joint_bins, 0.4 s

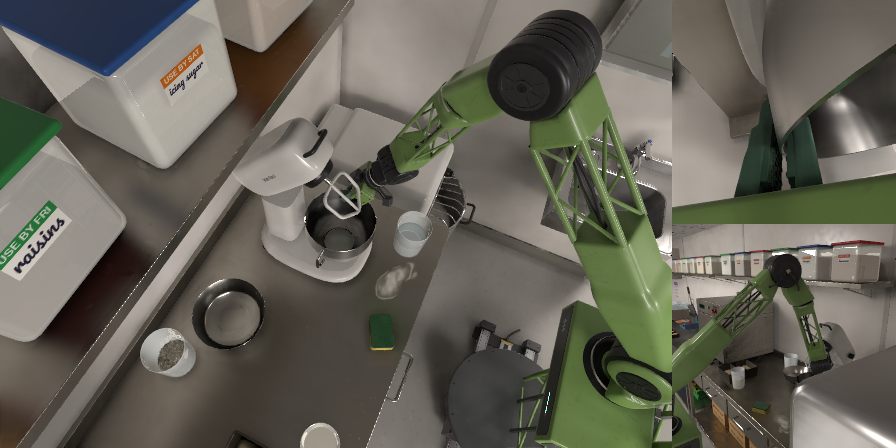R joints 17 43 118 -61 -21 38, 861 -161 157, 54 17 -82, -19 98 8, 6. Torso joints 823. Base. Camera 617 447 1205, 19 -44 -88, -90 -43 2

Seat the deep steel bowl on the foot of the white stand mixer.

128 132 125 131 127 125 0 128 128 128 128
